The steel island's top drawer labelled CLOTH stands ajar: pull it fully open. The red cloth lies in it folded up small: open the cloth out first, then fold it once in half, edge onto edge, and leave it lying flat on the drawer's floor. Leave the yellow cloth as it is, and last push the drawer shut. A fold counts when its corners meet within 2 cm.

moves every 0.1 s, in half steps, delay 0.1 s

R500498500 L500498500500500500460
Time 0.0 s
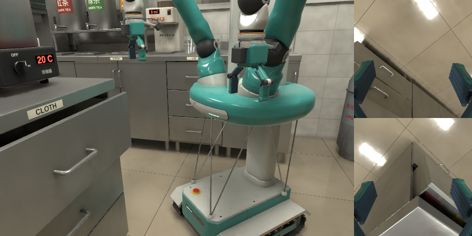C518 R462520484500600500548500412096e497442544 L546538405500600500548500412096e592437439

L482502496502494506460
L455508492507486515460
L420516486514474527460
L389522478517464538466
L372524474519458544500
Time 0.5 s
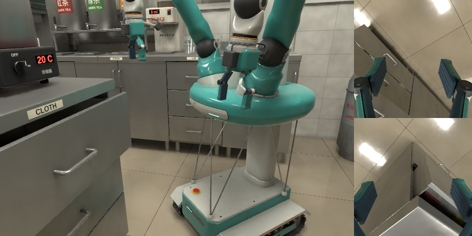C518 R462520484500600500548500412096e497442544 L533541402486599506559513420064e588439435

L368524475520456548500
L373522475519458546500
L383520475516462543500
L393518478515464539500
L404516479515468534500
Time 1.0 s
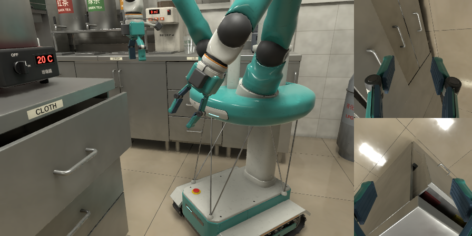C518 R462520484500600500548500412096e497442544 L500548396447584510571550450051e575448422

L411514481513470533500
L414514481513472533500
L417514482512472531500
L418516481512472531500
L418518483511472530500
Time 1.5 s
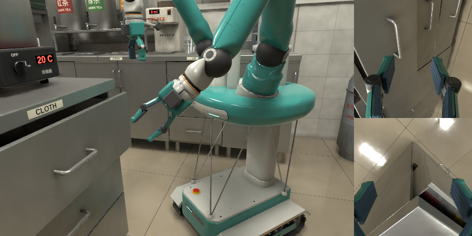C518 R462520483500600500548500412096e497442544 L477553391424565502563574477051e563459413

L411534484506480531500
L399554485502488529500
L410560490500496526500
L431548496498498520500
L462526500497498512500
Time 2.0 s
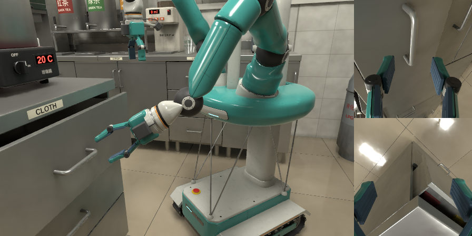C518 R462520483500600500548500412096e497442544 L454566388411546495546588488051e546478407

L486506501499500506500
hold
hold
hold
hold
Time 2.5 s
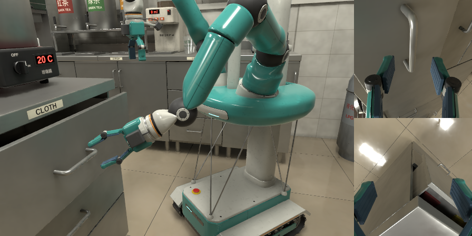C518 R462520484500600500548500412096e497442544 L450568388410542495543590488051e542485406

hold
L501494502
hold
hold
hold
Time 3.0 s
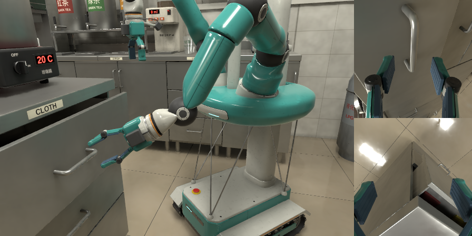C518 R462520484500600500548500412096e497442544 L450568388410542495543590488051e542484407

L476508499
L452520494
L442528495
L448522495
L470510498
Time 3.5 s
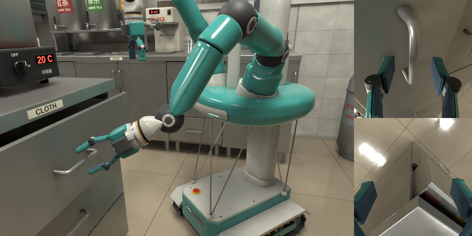C518 R462520483500600500548500412096e497442544 L441572387410543495543590488051e537491408

L490500497
hold
hold
L501498502500500500460
L501496502500500500460
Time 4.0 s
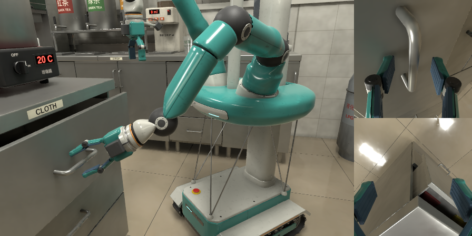C518 R462520484500600500548500412096e497442544 L438574387410542495543590488051e534494408

L500496500500500500460
L500496500500500500460
L501498502500500500470
hold
hold
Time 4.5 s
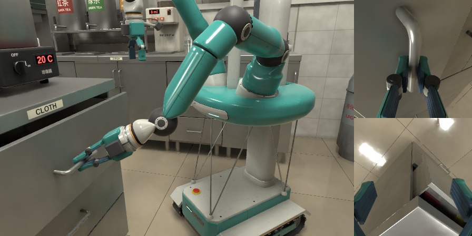C518 R462520483500600500548500412096e497442544 L438574387410543495543590488011e534494409

hold
hold
hold
L523496494
L548496487
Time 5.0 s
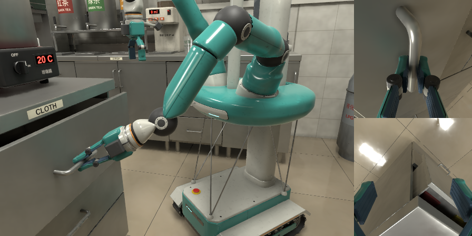C518 R462520483500600500548500412096e497442544 L438573387410543495543590488011e534494409

L579496478
L597496471
L608496468
L610498469
L612498467
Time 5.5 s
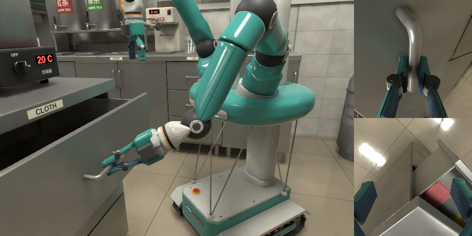C518 R462520483500600500548500412096e497442544 L461573380410542495543590488011e547489402

L612498467
L614498466
L614498466
L614498466
L612498465
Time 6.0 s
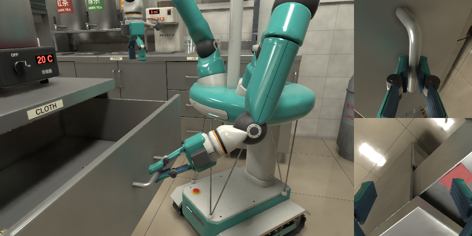C518 R462520483500600500548500412096e497442544 L490573372410542495543590488011e566485396

L608498466
L602498468
L586498473
L567498478
L548498483
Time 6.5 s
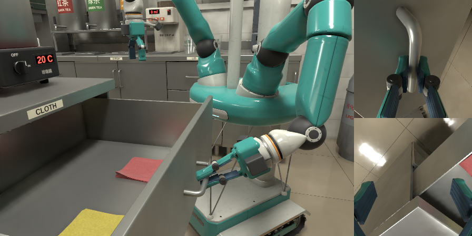C518 R462520484500600500548500412096e497442544 L516573364410542496543590488011e583484394

L536498487
L531498488
L528498488
L520498489
hold
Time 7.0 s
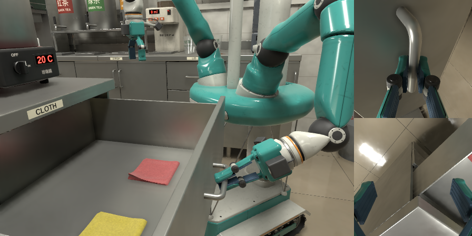C518 R462520484500600500548500412096e497442544 L524573362410542496543590488011e589484394

hold
R503496500500500500460 L508498494497498500527
R503496500500500500460
R502498499500500500460
R502498499500500500460 L505498496
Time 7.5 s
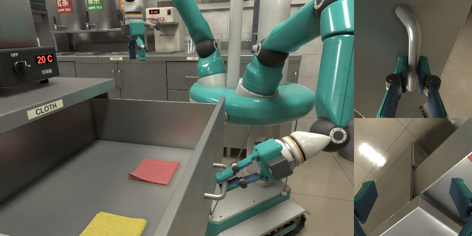C518 R462520484500600500548500412091e497442544 L525574361410543495543590488016e589484394

R500498500500500500460
R501498502500500500465
R501496502
hold
hold
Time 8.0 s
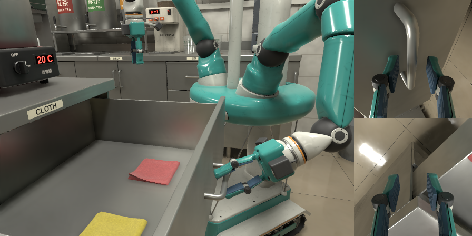C518 R463520484500600500548500412038e497442544 L525574361410542495543589487038e589484394

hold
R503500498500510500500 L517490502
R509504493500526500500 L544476504
R516508488500544500500 L561454503501498494500
R519508482500560500500 L558428505502500483500
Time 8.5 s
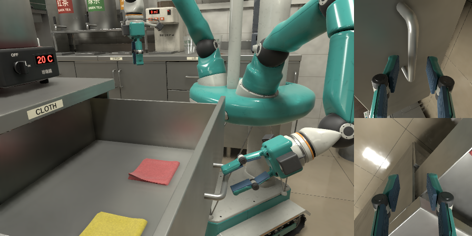C518 R464521483500600500537500407038e497442543 L531571361410543495543589487038e592482395

R518510481500566500500 L535400508502502468500
R518510481500566500500 L507380509504502453500
R519510482500564500500 L485378517502506448500
R521510481500566500500 L470396529493518449500
R521512481498568501500 L457426539487534454500
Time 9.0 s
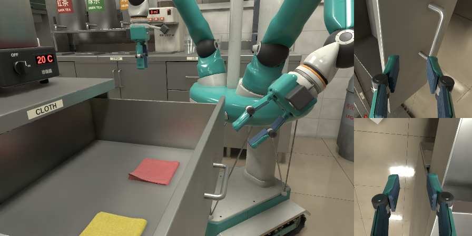C518 R469524477500600500479500402038e498443539 L535544365430572498571569486038e592455414

R519512479498568501500 L447454549483548462500
R519510482500564500500 L441472557480556468500
R516508485500552500500 L437484562479560471500
R513504490500536500500 L434488565481560469500
R506500495500518500500 L432490566481560469500
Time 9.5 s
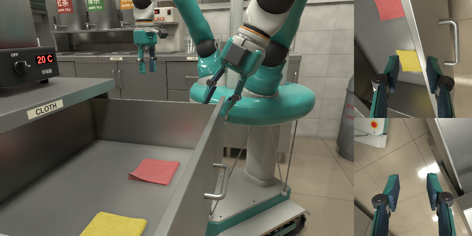C518 R473527473500600500431500428038e499443535 L519534379459591509572538442038e584446423

L432490566481560469500
L434494565482562471500
L437504562482562471500
L441514557479560471500
L442528559483556475500
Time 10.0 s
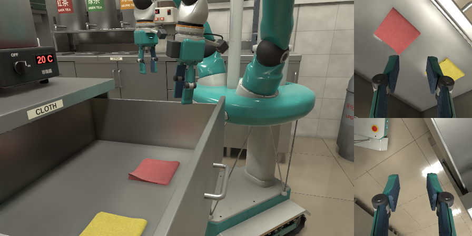C518 R474527472500600500427500431038e499444535 L502534396491599506534508406038e567447425

L434550568490548487500
L429576571498542497500
L435594569500538500500
L443604563501536502500
L446606558501534502500
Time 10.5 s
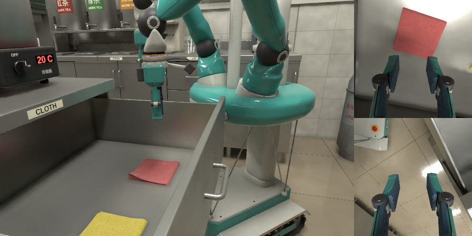C518 R474527472500600500427500431038e499443535 L484552414501600500494500400038e546455428

L451598551500530503500
L463576540500524503500
L477548526501516502500
L490520513
hold
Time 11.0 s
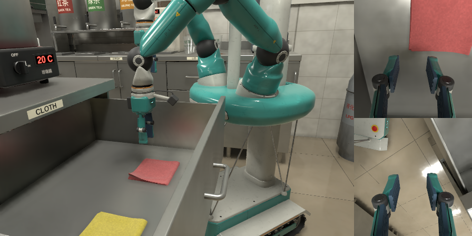C518 R474527472500600500427500431038e499443535 L475573424501600500472500404038e529468430

hold
hold
hold
hold
R501496502
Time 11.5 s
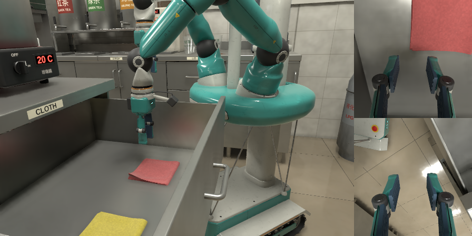C518 R474527472500600500427500431038e499444535 L474573424500600500472500404038e529468430

hold
hold
L499520498500500500488
L499542498
L498556497
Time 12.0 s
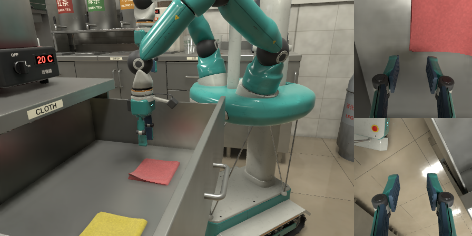C518 R474527473500600500427500431038e499443535 L474576424500600500472500404035e528469430

L496556498
L497544500498498501500
L498530501
L500522500
L502518499
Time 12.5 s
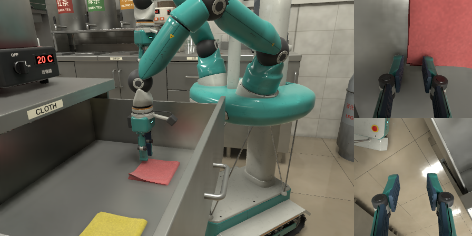C518 R474527473500600500427500431038e499443535 L473588424500600500473500404026e524478428

L502508499
L501502502
hold
hold
L503498500
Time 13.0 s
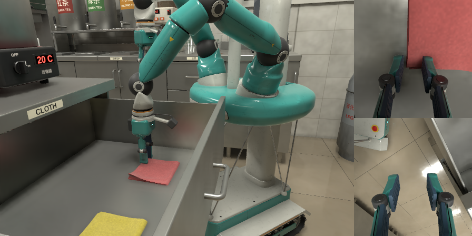C518 R474527473500600500427500431038e499443535 L473590424500600499473499404026e523480428

L501494502
L501494502
hold
hold
hold
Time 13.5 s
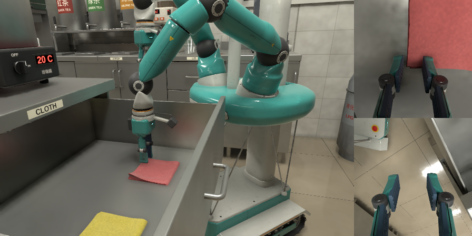C518 R474527472500600500427500431038e499443535 L473590424500600500473500404026e523479428

L500496500500500500474
hold
hold
hold
hold
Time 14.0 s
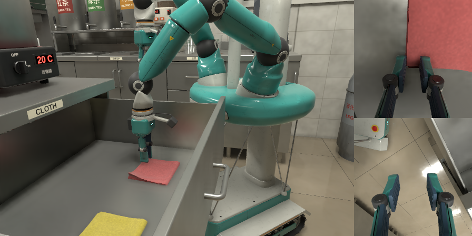C518 R474527472500600500427500431038e499443535 L473589424500600500473500404013e523479428

hold
hold
hold
hold
hold
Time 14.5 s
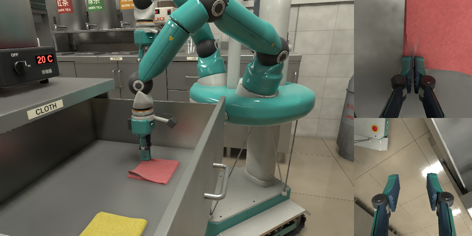C518 R474527472500600500427500431038e499443535 L473589424500600500473500404002e523479428

R501496502500500500492 L505480496
R500498497500504500500 L507464489500502500500
R499504483500520500500 L509458485501510502500
R495512465500540500500 L512466483502520503500
R493520452500556500500 L515472478502536506500
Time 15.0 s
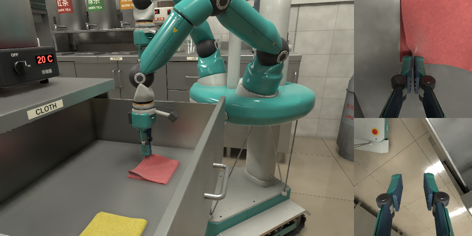C518 R473528470500600500421500439030e499444533 L475583422499600500468500405002e526475427

R492526442498564501500 L517476474500552510500
R494536431497560500500 L519478472502560512500
R495550420494550499500 L519478472502562512500
R496570408490538497500 L520480471502564512500
R500584403486528498500 L522484473502564512500
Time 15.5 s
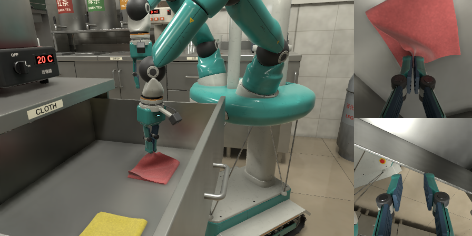C518 R471539452501600498401500485030e496454518 L479578414491599504427496431002e534470423

R503590411478514497500 L520490474498562514500
R506592421470502498500 L519492475496562518500
R508594433466496499500 L518494478495562519500
R510592439466494499500 L518496478495560522500
R509580450469492499500 L518500478496560521500
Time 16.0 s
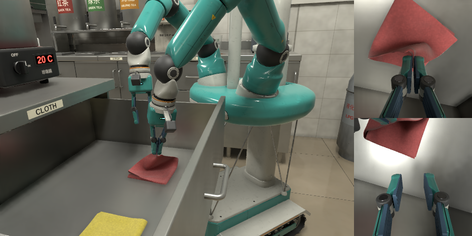C518 R472564430503597476400501493030e492470504 L484576408480597510404482481002e543467417

R506560462476494501500 L519500479495558519500
R502532480486496501500 L516500482495550517500
L513500487496538514500
L508498494499522508500
R501496502
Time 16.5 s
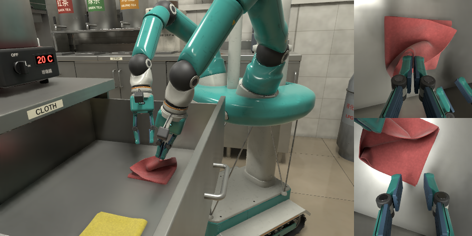C518 R473575424504593463401500489030e489478501 L488577403471594517408468523002e549468412

hold
hold
R503518500500494500500
R503540500503490500500
R503554500506488501500 L500498500
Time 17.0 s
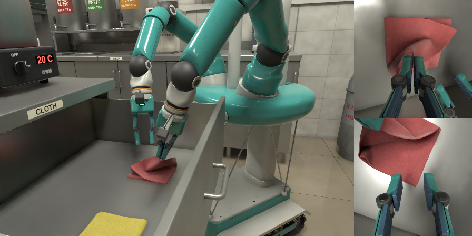C518 R474577424505593463401500486030e489479500 L488576403471594518409467524002e550468412

R500550500504488502500
R501538502503490500500
R500526500
R502518499
R503516500
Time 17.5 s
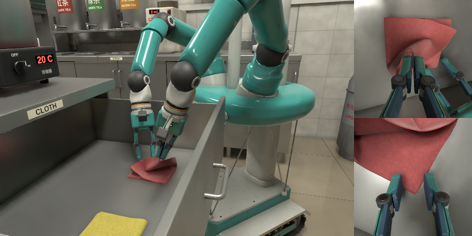C518 R474589423508594467402500479030e487489497 L488576403471594518409467524002e549468412

R501508502
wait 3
R501498502
R501496502
hold
hold
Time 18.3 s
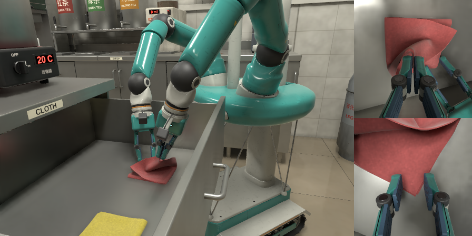C518 R474590424508594467402500479030e487490496 L488576403471594518409467524002e549468412

R500498500500500500470
hold
hold
hold
hold
hold
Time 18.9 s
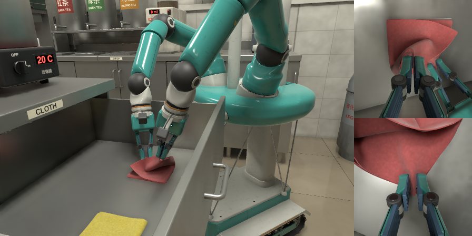C518 R474590424508594467402501479004e487490496 L488576403471594518409467524002e549468412

hold
hold
hold
hold
R497472500502506496500 L507480499
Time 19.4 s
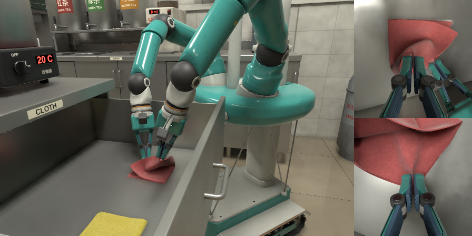C518 R474590424508594467402500479002e487490496 L488576403471594518409467524002e549468412

R490446497502510493500 L515462496
R486430496502508493500 L519448495497500500500
R488428494502500499500 L520446497496502495500
R485420491497480510500 L523440497491502489500
R481408489493462521500 L529432495488500484500
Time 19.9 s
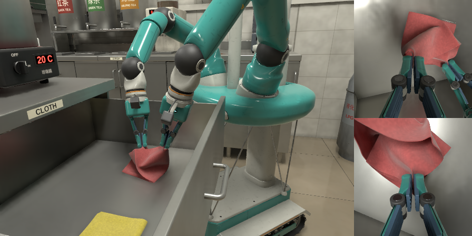C518 R471575422509594468402503482002e487484499 L492566402473595516408470525002e554462415

R480404491493454526500 L532426495484500482500
R479404489493454526500 L531428494485500481500
R476410489493454526500 L526434495489502483500
R473416488494452525500 L525438496492502486500
R473420488495452527500 L523442497494500487500
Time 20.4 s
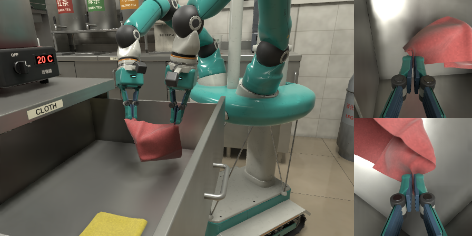C518 R464551419502593464420480444002e490473503 L500548400487599505405487528002e561451423

R473422488494452528500 L522446495496500488500
R473424488493452526500 L521448494497500490500
R473426488494454525500 L520448497497500490500
R477436490495462522500 L516454498497500490500
R481450492496470518500 L513466497498500491500
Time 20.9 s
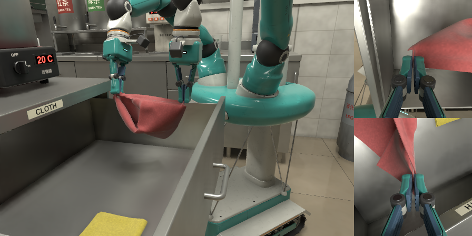C518 R457532416497591459457461419002e491470504 L505534399497600500404497528002e565446427

R486472496497484510500 L512482498
hold
R491496505500502503500
R491496505
hold
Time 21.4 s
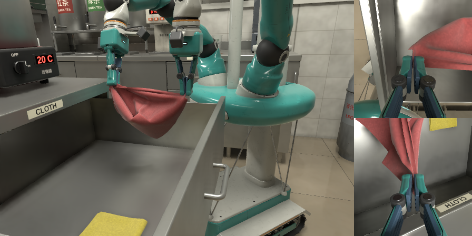C518 R456527415497590457468458415002e492470504 L506531399499600500404499528002e566445429

hold
hold
hold
hold
hold
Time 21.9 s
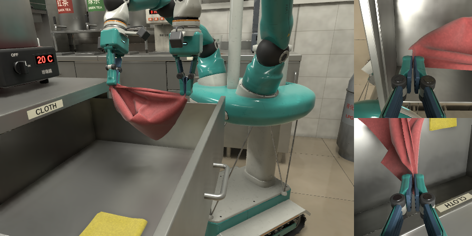C518 R456527415497590457468458415002e492470504 L506531399499600500404499528002e566445429

hold
hold
hold
hold
hold
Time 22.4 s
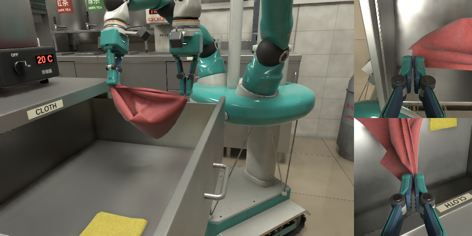C518 R456527415497590457468458415002e492470504 L506531399499600500404499528002e566445429

hold
hold
hold
R516500523508510497500 L521502501
R543504545516518488500 L532502502
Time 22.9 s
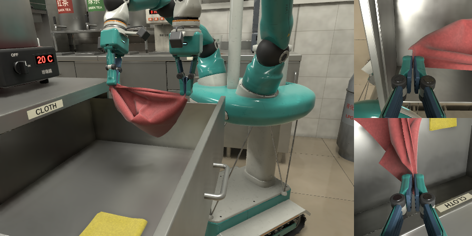C518 R457527416497590458467459415002e492470504 L506531399499600500404499528002e566445429

R566504560522524483500 L542500505
R572510565525526480500 L541502503
R565526563525532480500 L527514499
R549542558524536481500 L508528494
R522558544520538487500 L479544486
